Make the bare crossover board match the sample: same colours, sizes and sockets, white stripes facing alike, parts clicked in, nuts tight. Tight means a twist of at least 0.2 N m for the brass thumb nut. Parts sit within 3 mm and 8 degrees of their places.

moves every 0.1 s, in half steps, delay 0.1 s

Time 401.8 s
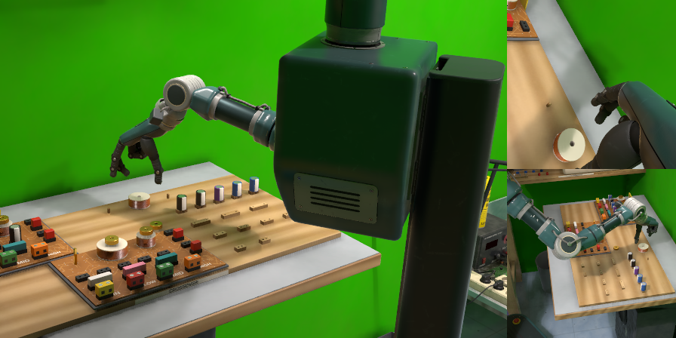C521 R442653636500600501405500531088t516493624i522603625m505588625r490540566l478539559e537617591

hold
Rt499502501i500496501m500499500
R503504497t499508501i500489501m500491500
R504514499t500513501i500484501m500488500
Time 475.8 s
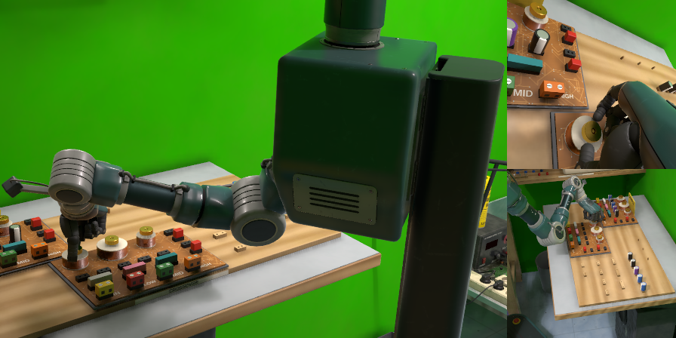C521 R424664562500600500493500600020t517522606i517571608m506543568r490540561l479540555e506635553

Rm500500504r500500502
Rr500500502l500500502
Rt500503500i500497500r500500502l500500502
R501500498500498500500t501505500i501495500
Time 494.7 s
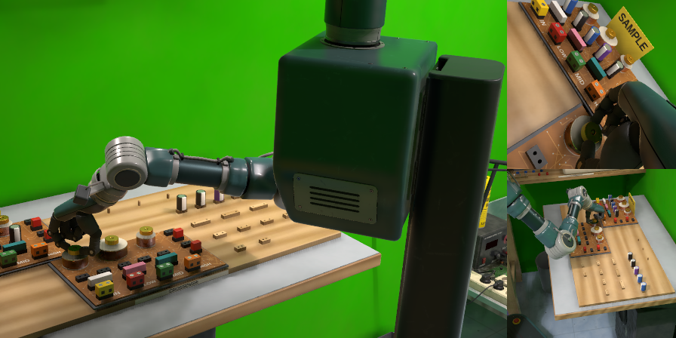C521 R423665563500600500410500543011t517527606i518564607m507543572r490540564l479539558e525629577

R503498497500520500500t502518492i504482491m500500497r500500497l501500497
R501498496500530500500m500500497
R501498496500542500500m500500497r500500497l500500498e480514472
R501498496500552500500m500500497r500500497l500500498
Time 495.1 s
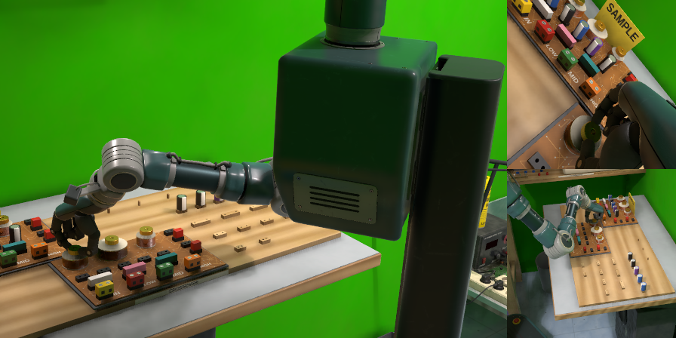C521 R424664563500600500418500557010t518528607i517564608m507543568r491540561l480539555e523631574

R503498497502556501500
R503498497502556501500i504481489m500500497r499501498l500501498
R503500497500558500500
R503500497500558500500
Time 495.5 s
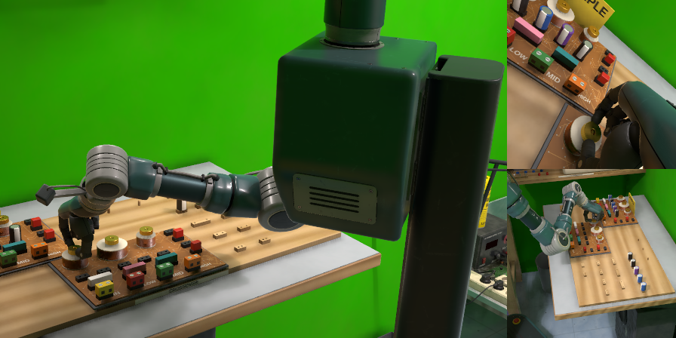C521 R424664563499600500445499584010t517528607i518564608m507543565r490540558l479540553e518634566

R503500497500556500500m500501499r500501499l500501499
R504500495501552498500e458498461
R503500497501536498500
Rm500501499r500502499l500501499
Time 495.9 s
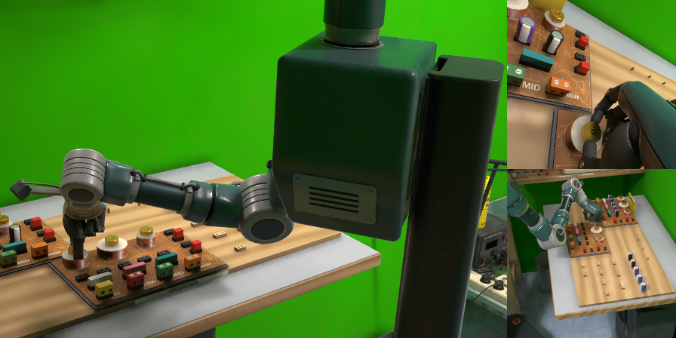C521 R424664563500600500480500598010t515529607i518564608m507544564r490541557l478541552e510635556

hold
R501500496
Rt503514494i502485492
R501500496500496500500t501505498i500495498
R501498498500492500500t500499500i501500500r500499500
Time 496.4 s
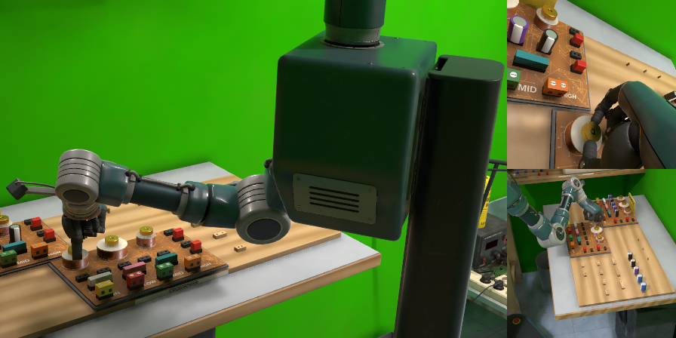C521 R424664563500600500483500598011t515529607i517564608m507545563r490543556l478542551e508635555

R501498498500490500500t500498500i501501500
R499498497500490500500t500497500i501502500
R501498498500488500500t500497500i500502499
R501498498500484500500t500494501i499506499m500499502r500500502l500499501
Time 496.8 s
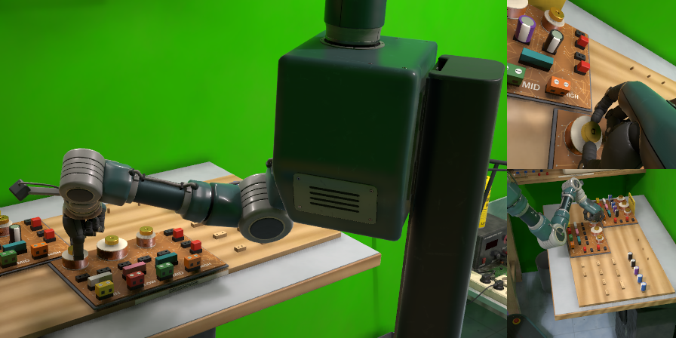C521 R424664563500600500476500597014t515526607i518566609m507545563r490542556l478542551e509635556

R501498498499468502500t500495500i498507499m500499506r500500504l501498503
R501498498500450500500t501497499i498505500r499501505l501498505
R502498501500430500500i499502500m500500506r500499506e547488562
R500498500500418500500t502500500m500500506r500500504
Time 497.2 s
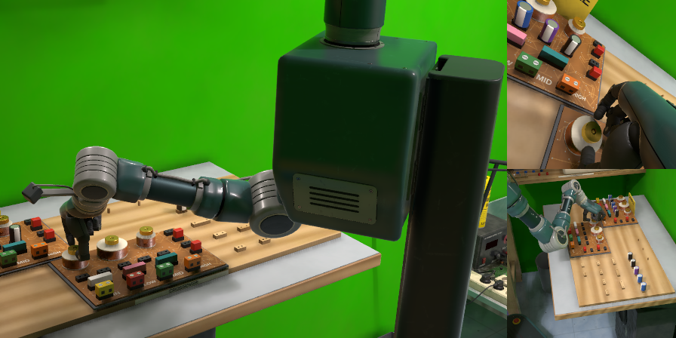C521 R424664563501600500451500587022t515521607i517573608m507544568r490542560l479540555e514635561

R498498499499410502500t501500500l500500502
R499498497499412502500m500500503r500500502
R499498497499428502500l500500502
R499498497499448502500l500500502
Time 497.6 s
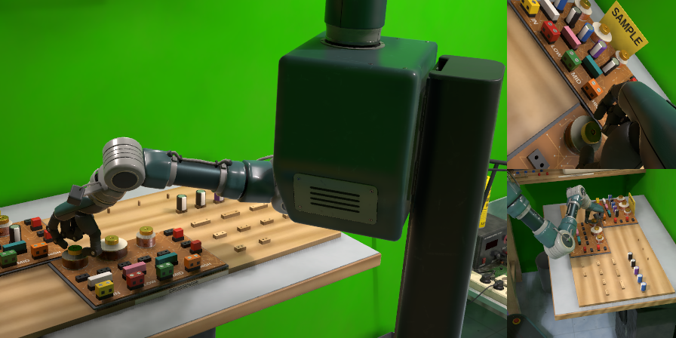C521 R424664563500600501410500543022t516521606i517573608m507544573r490541564l479540557e524630575

R501498498500470500500r500499501
R501498498e503488516
Rr500499501l501500501
hold
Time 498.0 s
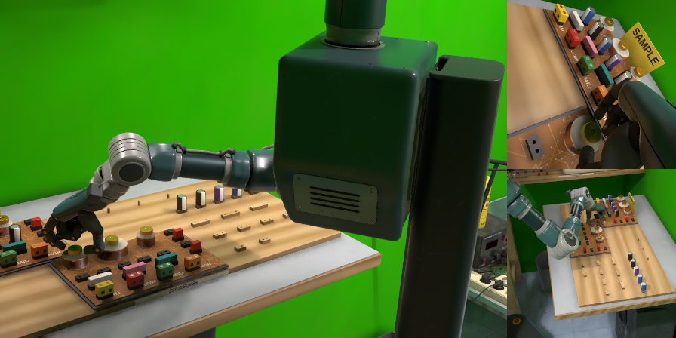C521 R423664563500600501403500526022t516521606i517573608m507544574r490540565l478539559e526626581

Rt500503500i500497500m500500501
R503500499500502500500t501505500i501495500
hold
R501500496500502500500i501495500
R501500496500502500500t500502500i500495500
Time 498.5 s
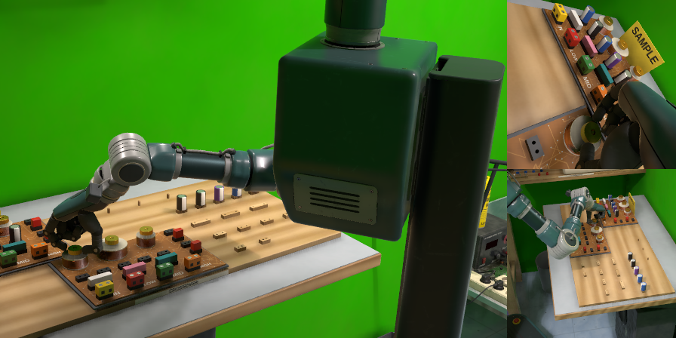C521 R423664563500600501404500527016t517525606i517569608m507544575r490540566l479539559e526626581

R501500496500504500500i500495500
R501500498500506500500t500502500i500495500
Rt500502499i501497498m500500499
R503500499500504500500t501509496i502491495m500500497r500500498l500500498
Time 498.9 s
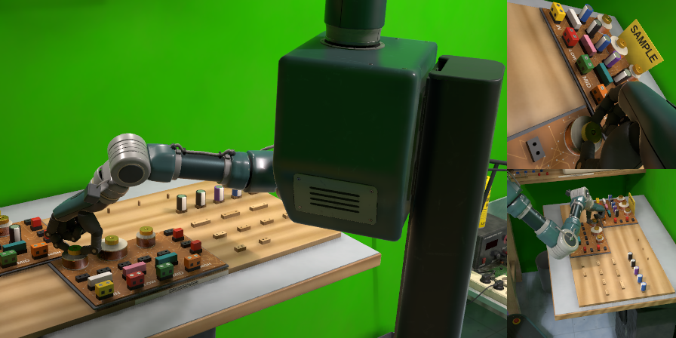C521 R423664563500600500404500529013t517526607i517564608m507544575r490540566l479539559e526627580

R503498497500506500500t502516493i503485491r500500497
R501498496500512500500t502516493i503484491m500500497l500500497
R501498496500520500500t502518492i503482491m500500497r500500497
R503498499501530503500m500500497r500500497l501500498
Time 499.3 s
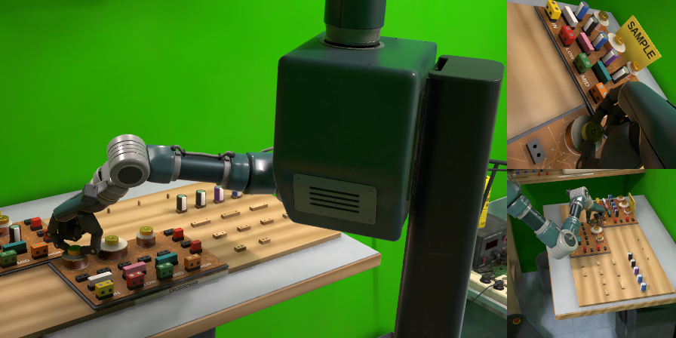C521 R423665563500600500406500534011t517528606i518564607m507544571r490540563l479539557e525627579

R501498496501540503500m500500497l501501498
R501498492500546500500i497482489m500500497r500500497l500501498
R501500492500550500500
R502500494500552500500t506518491m500500497r500500497l500500498
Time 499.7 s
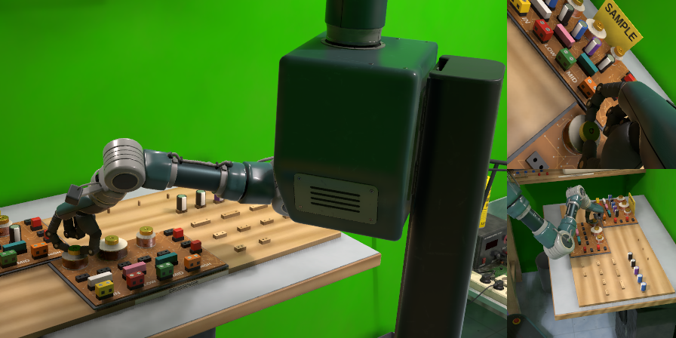C521 R424664563499600500418499557009t514529607i525563608m507544568r491540560l479540555e523631573

R504500499501554498500
R504500499501554498500t509517490m500500497r499501498l500501498
R505500497501554498500e462506460
R505500497500554500500
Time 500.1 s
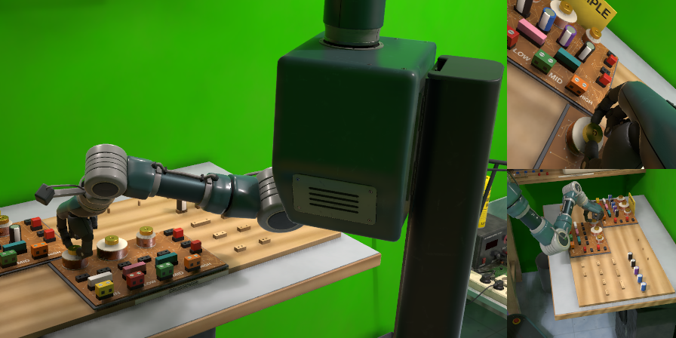C521 R423664562500600500444500583010t513529607i518564609m507544565r490540558l479541553e517635564

R505500497500554500500m500501499r500502499l500501499
R505500497501550498500
R505500497501534498500
hold
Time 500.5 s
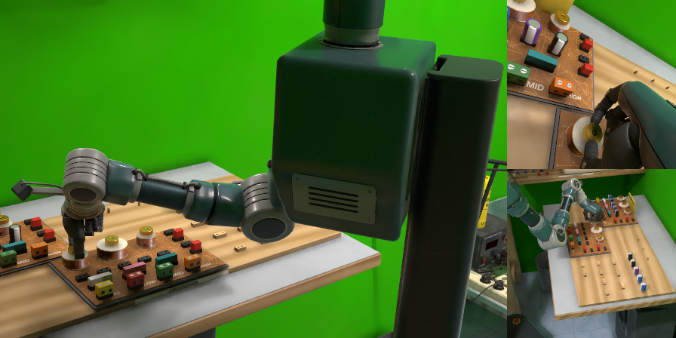C521 R423664562499600500476500597010t513529607i518564609m507545563r490542556l478542551e510635556

hold
R505500497501500498500t508514494i502485492
R505498497501496498500t503505498i501494498
R505498497500494500500t500499500i500501500
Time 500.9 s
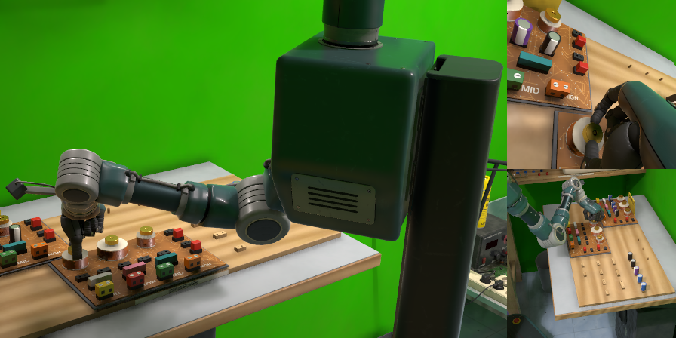C521 R423664562500600501480499598011t513529607i518564609m507545563r490542556l478542551e508635555

R505498497500492500500t500498500
R504498499500490500500t499498500i499502500
R501500498500484500500t499497500i499502499
R499500497500468500500t500495500i499507499m500500502r500499501l500499501
